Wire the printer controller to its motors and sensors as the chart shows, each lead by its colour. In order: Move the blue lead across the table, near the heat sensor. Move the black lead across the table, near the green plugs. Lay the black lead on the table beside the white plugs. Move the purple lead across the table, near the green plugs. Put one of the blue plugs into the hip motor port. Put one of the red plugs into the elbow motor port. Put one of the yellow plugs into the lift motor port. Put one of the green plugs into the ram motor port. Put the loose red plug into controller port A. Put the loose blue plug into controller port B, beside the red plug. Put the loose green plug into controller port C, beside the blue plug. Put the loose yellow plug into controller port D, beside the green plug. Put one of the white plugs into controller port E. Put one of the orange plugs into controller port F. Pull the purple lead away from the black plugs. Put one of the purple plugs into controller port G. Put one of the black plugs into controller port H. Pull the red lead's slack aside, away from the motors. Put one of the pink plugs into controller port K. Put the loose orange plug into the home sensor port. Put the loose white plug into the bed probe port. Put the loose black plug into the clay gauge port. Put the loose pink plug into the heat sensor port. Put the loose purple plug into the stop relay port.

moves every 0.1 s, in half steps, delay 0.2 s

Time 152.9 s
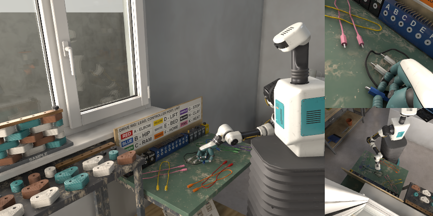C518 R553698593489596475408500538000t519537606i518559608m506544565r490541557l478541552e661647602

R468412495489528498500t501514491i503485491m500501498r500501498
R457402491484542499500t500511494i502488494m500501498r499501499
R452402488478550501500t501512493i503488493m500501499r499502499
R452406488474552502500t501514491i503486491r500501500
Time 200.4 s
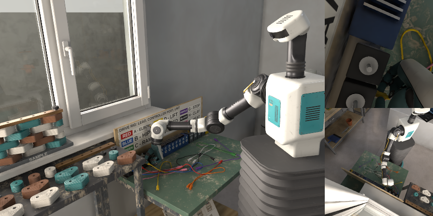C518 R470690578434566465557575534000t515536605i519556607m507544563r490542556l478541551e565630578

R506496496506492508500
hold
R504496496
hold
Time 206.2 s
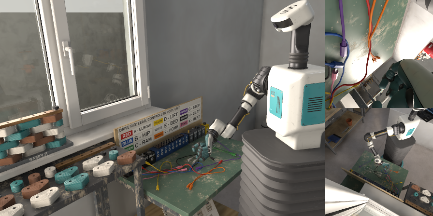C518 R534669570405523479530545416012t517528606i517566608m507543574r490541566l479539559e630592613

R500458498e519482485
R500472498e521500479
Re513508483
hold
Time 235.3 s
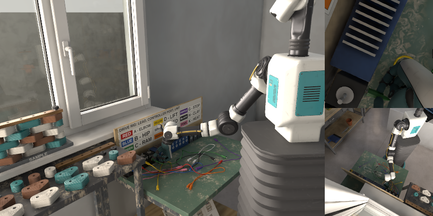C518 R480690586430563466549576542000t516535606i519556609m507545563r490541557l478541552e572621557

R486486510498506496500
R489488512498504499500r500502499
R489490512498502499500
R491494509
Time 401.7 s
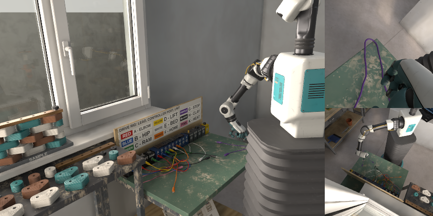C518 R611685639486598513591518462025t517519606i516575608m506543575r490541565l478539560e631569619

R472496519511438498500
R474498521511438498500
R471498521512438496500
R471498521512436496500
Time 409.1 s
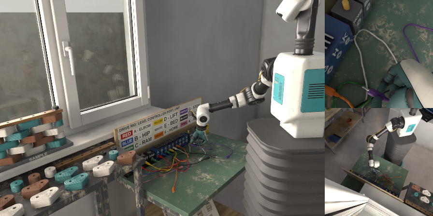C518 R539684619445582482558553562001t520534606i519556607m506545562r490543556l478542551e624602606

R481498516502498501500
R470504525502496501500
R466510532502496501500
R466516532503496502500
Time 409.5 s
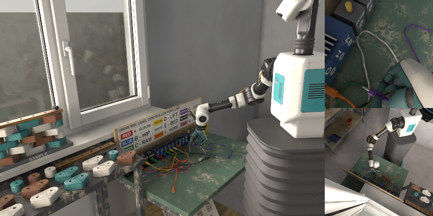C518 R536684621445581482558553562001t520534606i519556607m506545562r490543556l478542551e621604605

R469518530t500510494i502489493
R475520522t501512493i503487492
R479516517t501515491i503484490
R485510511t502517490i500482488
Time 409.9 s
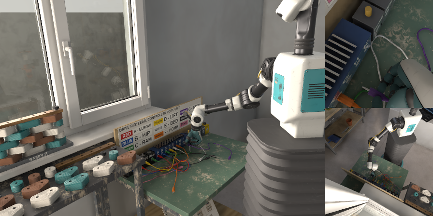C518 R530688628444581481555553564001t519534606i522556607m506545562r490544556l478542551e614608601

R488502511t501513492i502486491
R490498510t501508495i502490494m500500499r500500499
R489496509t501507496i502491495
hold
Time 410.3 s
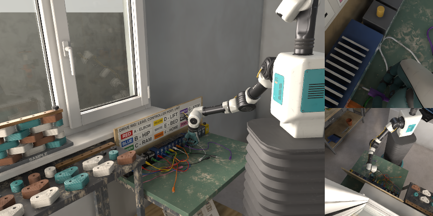C518 R527690631444581482555553564001t519535605i519556607m506545562r490544556l478542551e610609599

R497496500m500500501
Rt500510495i499487492
Rt500512493i499485489r500500501
Rt501514492i500483488
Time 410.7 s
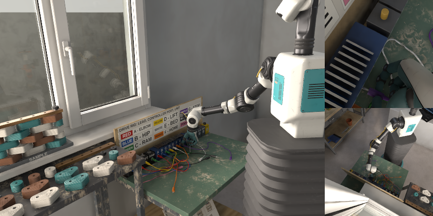C518 R526691632445581482556553564001t520535605i523556608m506545562r490543555l478542551e609609599

Rt502517490i503482487
R495496504498502499500t501514492i503485490r500500499
R490494508497508498500t500509495i502489493m500500499l500500499
R484494509496512495500t501508496i502490494
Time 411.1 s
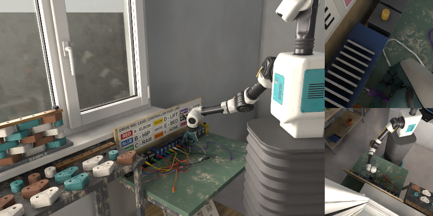C518 R525690632444581482556553564001t519535605i519556607m506545563r490543556l478542551e608609599

R482492509495516494500t502510494i502487492
R479490510495516494500t502513492i501484489l501500501
R481492513495514494500t503515491i504483489m500500501r500500501
R482492512t504517490i504481487
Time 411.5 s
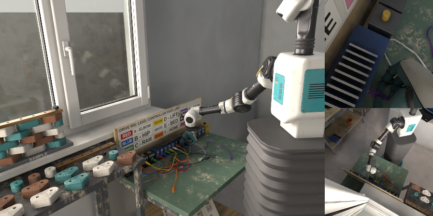C518 R524690633446582483563553557001t517535605i519556607m506545562r490543555l477542550e602609597

R487494508498504499500t505519488i505480485
R492494504503496502500
R498494499505488506500
R502496497507484507500
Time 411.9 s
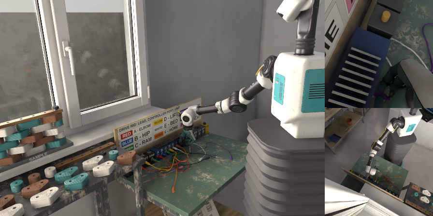C518 R523690634447583484567553552000t516535605i519556607m506545563r490543556l478542551e599608597

R505496496507484507500
R503496495505488506500
hold
Rt502516490i504482488
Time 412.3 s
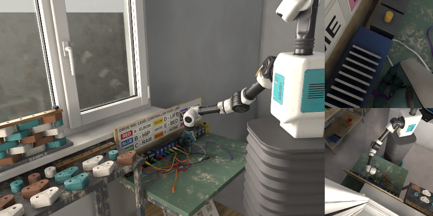C518 R523690634445582483559553561000t519535605i519556607m506545563r490543556l478542551e604609598

Rt501512493i503486491m500500499r499501499l500500499
R502496497i503485491
Rt501508496i502490495r500500499
Rt500501499i500498499m500500501r501499501l500500501
R502496497t500498500i499501500m500500501
R502496497t500496500i499503499
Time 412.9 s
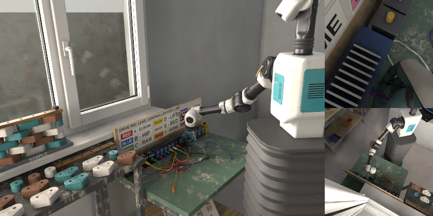C518 R523690634444581482558553562001t519535606i519556608m506545562r490543555l478542550e605609598

Rt499493500i499508499m500499502r500500501l501500501
Rt498493500i499509499m500499505r500498504l501499502
Rt498497500i499506500m500500506r499499504l501497505
Rt499501501i500501501m500500506r499498507l500498503
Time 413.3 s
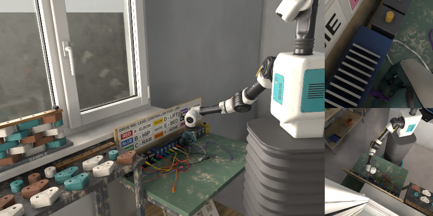C518 R523690633444581482558553562012t518528606i518564607m506544565r491542558l478542552e605609598

Rm500500506r500499505l501498504
Rm500499505r500499505
R504492498r500500502l501499503
R512484501500502500500l500500502
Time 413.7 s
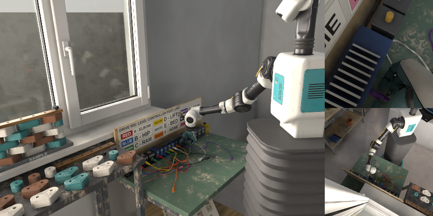C518 R523690634444581482558553562011t517528607i518565608m506544573r490540565l479539557e605609598

R522476500497508500500r500500501
R533472498490520500500l500500501
R538472495483534500500
R538480490478548500500
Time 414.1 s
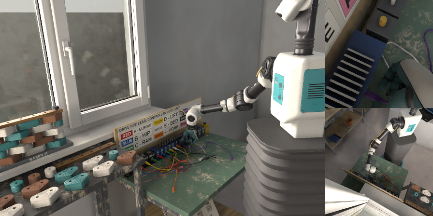C518 R527687634443581484561555557011t517529607i518565608m506543574r490540566l479539559e609607601

R534490487477556498500
R532496486475558497500
R530500482475560497500
R531502480476560496500
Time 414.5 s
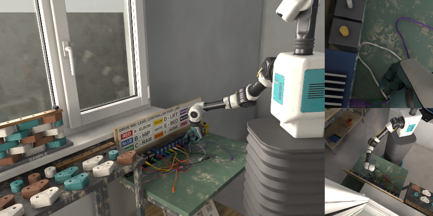C518 R534685632439579493576561523011t517529607i518565608m506543574r490540566l479539559e613604604

R530502477477560494500
R530500477479560492500
R529502476477560491500
R527502475478560490500
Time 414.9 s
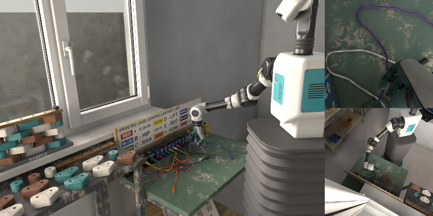C518 R540686629442581505579558480011t517529607i518565608m506543574r490540566l479539559e615604604

R527504475478560490500
R524502476481560489500
R524502476480560486500
R524502476480560484500
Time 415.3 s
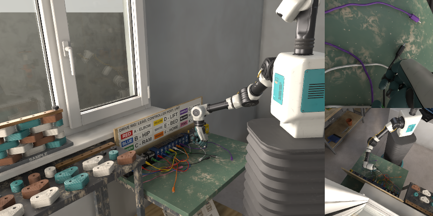C518 R546687625452586515566547442011t517529607i518565608m506543574r490540566l479539559e616604604

R524502476480560483500
R523500477481558482500
R523496477479558481500
R523494477480558479500
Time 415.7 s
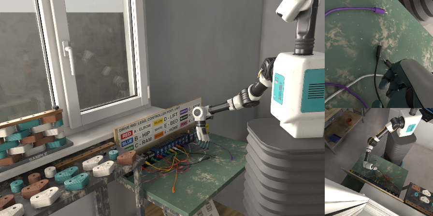C518 R551688621470593519541531414011t517529607i518565608m506543574r490540566l479539559e617605603

R525494478480558476500
R522492479480556476500
R522492479478556475500
R522492479481554475500
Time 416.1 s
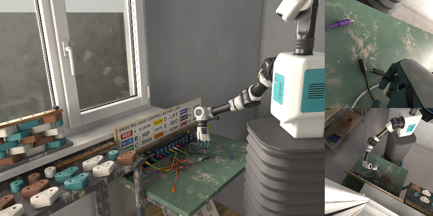C518 R557688616492599513507514401011t517529607i518565608m506543574r490540566l479539559e618605603

R524494480481554472500
R523498482482552473500
R521502483482548473500
R520508485486538478500
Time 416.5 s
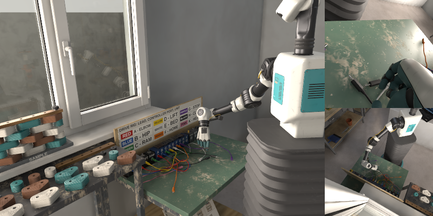C518 R562687612513599499471503404011t517529607i518565608m506543574r490540566l479539559e619606603

R516510487490528483500
R512516489494518491500
R508514491496508495500
hold
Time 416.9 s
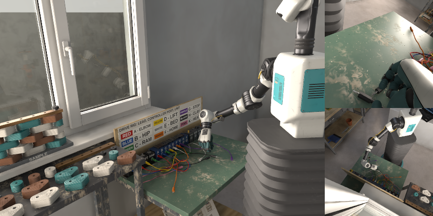C518 R566690610523596487452500412011t517529607i518565608m506543574r490540566l479539559e619608601

hold
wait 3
R501498498
R503498500
hold
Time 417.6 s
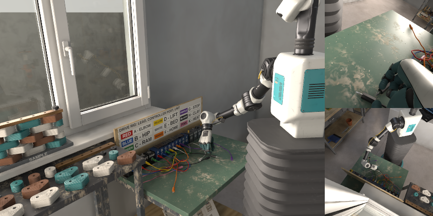C518 R566691609524596486451500413011t517529607i518565608m506543574r490540566l479539559e619609600

hold
hold
R524500483500502500500
R547504467
R554514464501504498500
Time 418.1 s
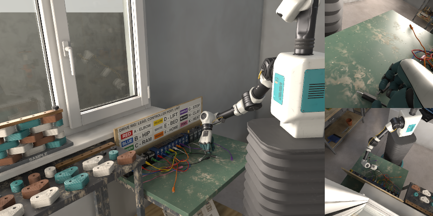C518 R566691609524596486451500413011t517529607i518565608m506543574r490540566l479539559e620608601

R536522476
R515528489500504500500
R500526497500504500500
R489516502500504500500
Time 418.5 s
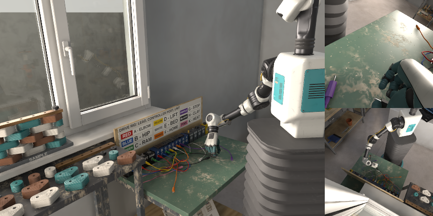C518 R575695604524596486449500414011t517529607i518565608m506543574r490540566l479539559e629609600

R487508505
R484502509
R482498509
R480498508
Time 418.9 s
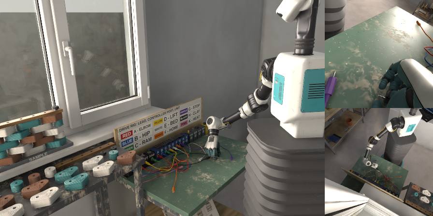C518 R574699605524596485447500415011t517529607i518565608m506543574r490540566l479539559e624611598

R482498509
R484498509
R487498505
hold
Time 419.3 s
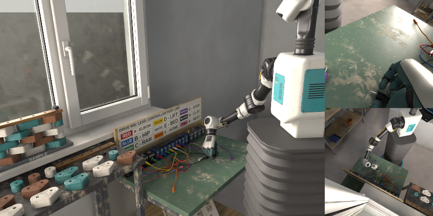C518 R570699607523596485447500415011t517529607i518565608m506543574r490540566l479539559e619612597

Rm500500501
hold
hold
hold
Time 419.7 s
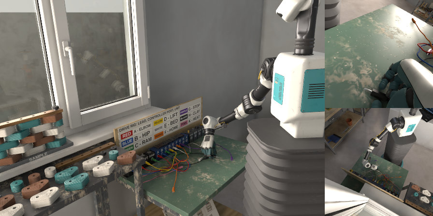C518 R569699608524596485447500415010t517529607i518565608m506543574r490540566l479539559e618612597

hold
Rm500501501
R500496497
hold
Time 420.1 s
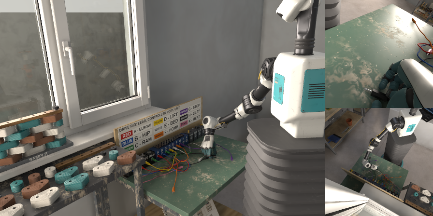C518 R569699608524596485447500415011t517529607i518565608m506543574r490540566l479539559e618612597

hold
R501498498
Rm500500499
hold
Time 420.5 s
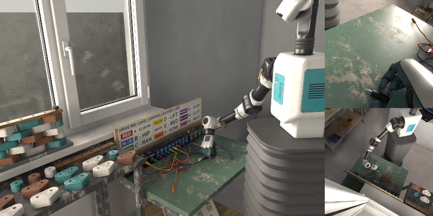C518 R569699608524596485447500415011t517529607i518565608m506544575r490540566l479539559e618612597

R500498497
hold
Rt500499500
hold
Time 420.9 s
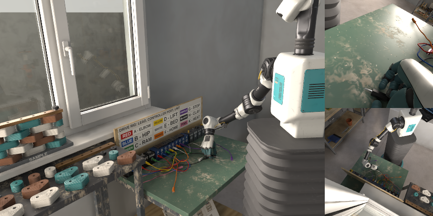C518 R569699608524596486447500415011t518529607i518565608m506544574r490540566l479539559e618612597

Rt500505500i500495500
R502498497
Ri501495500
R500498497i501495500
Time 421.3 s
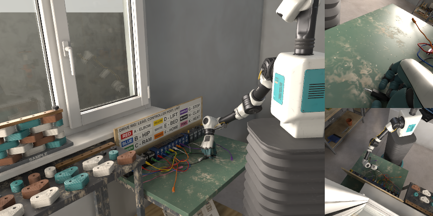C518 R569699608524596485447500415008t518530607i518563608m506544574r490540566l479539559e618612597

R498498499i501495500
Rt500498500i500499500
Rt500506496i501492495m500500499r500500498l500501499
Rt502516490i503485489m500500497r500500497l501501498
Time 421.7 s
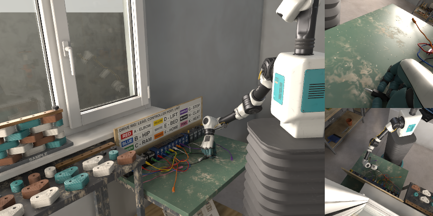C518 R569699608524596485447500415003t518533607i519558609m506544574r490540566l479539559e618612597

Rt503522486i505480485l501500497
Ri504482487m500500497r500500497l501500497
Rt502519490i504482489m500500497r500500497
Rt501515493i503485492m500500497r500500497l500500498
